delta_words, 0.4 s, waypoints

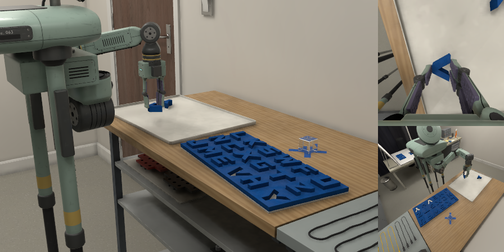R -137 441 1694, 0 100 -1, 88 1 48, 39. Base. Camera 517, -1 30 95, 100 2 0

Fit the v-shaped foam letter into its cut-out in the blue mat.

R right 23 up 3 near 48 cw 33 close 1 B500500500
